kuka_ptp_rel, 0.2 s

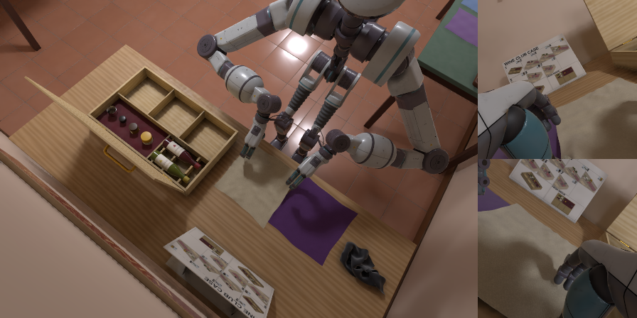R joints 60 44 -64 134 16 -89 70, 544 -76 861, 4 1 -100, 100 4 4, 60, tips 21 18 153, 30 98 155, 6 98 155. L joints 36 55 -40 140 6 -68 66, 561 164 908, 30 -15 -94, -95 2 -31, 60, tips 21 -18 153, 30 -99 154, 6 -98 154. Torso joints 481. Base. Camera 1156 166 2197, -36 -18 -91, -59 80 8

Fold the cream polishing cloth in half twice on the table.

R: PTP_REL {A1 0.85, A2 -0.09, A3 -0.56, A4 -0.31, A5 1.21, A6 -0.32, A7 0.13}
L: PTP_REL {A1 0.16, A2 0.00, A3 0.07, A4 0.16, A5 0.08, A6 -0.18, A7 -0.04}
SET_torso({t1 -1.0})
